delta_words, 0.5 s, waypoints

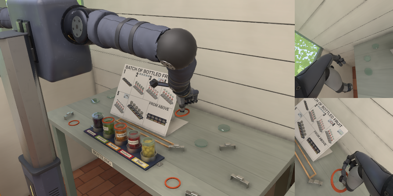R 127 498 1010, 7 98 16, 37 -17 91, 0, tips 18 37 106, 20 52 108, 6 45 63, -10 43 56, -22 42 51. L -440 378 1563, 0 100 0, -37 0 -93, 67, tips 15 -6 124, 24 -87 125, 7 -87 125, -10 -40 66, -21 -39 60. Base. Camera 700, -2 40 92, 100 6 0

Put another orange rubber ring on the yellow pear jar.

R left 117 down 38 near 14 tipaway 2 ccw 4t502512493i501489493m500500500r500499500l500500500 L right 0 open 1t500500500i500500500m500500500l500500500 B500500500
